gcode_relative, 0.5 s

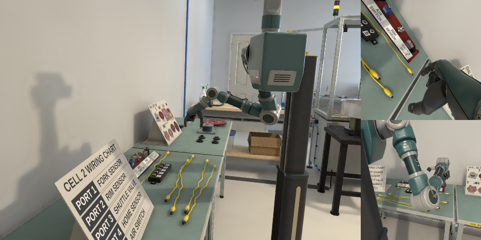R 305 -444 198, -3 -26 -97, 100 -8 0, 51, tips 15 2 124, 16 91 125, 6 44 74, -10 40 66, -21 39 60. Base. Camera 459 1193 535, -5 -98 -18, -100 4 3

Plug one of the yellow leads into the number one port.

G91 G1 X26.8 Y55.9 Z-102.3 A-22.2 B2.1 C-7.2 S19.6
M100 (thumb) 0.0 16.9 0.2
M100 (index) 0.0 -15.8 0.1
